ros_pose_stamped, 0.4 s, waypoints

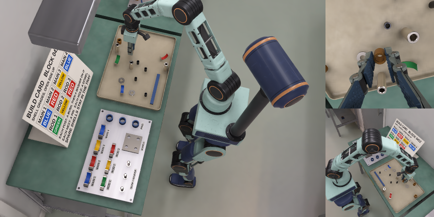R 489 -241 79, 0 0 -100, 1 100 0, 23. Base. Camera 256 789 1641, 0 -43 -90, -97 -21 10
pose: {position: {x: 0.4893, y: -0.2411, z: 0.0786}, orientation: {x: -0.006, y: -1.000, z: -0.001, w: 0.001}}
gripper: {position: 0.0229}
base: {forward: 0.0000, left: 0.0000, turn_left: 0.000}

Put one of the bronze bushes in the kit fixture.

pose: {position: {x: 0.4878, y: -0.2344, z: 0.1076}, orientation: {x: -0.006, y: -1.000, z: -0.001, w: 0.001}}
gripper: {position: 0.0005}
base: {forward: -0.0004, left: -0.0006, turn_left: -0.001}
